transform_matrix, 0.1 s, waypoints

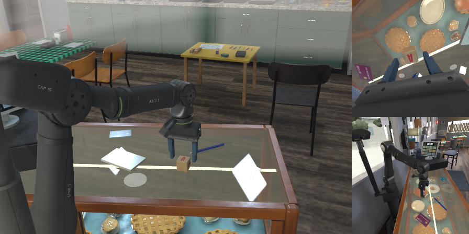R 252 -457 49, -1 0 -100, 67 74 -1, 66. Camera -667 -95 676, 84 -31 -44, -36 -93 -3
matrix: -0.745 0.667 -0.008 0.252 0.667 0.745 -0.003 -0.457 0.003 -0.008 -1.000 0.049; gripper: 0.066

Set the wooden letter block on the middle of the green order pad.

matrix: -0.768 0.640 -0.004 0.252 0.640 0.768 -0.001 -0.457 0.002 -0.004 -1.000 0.033
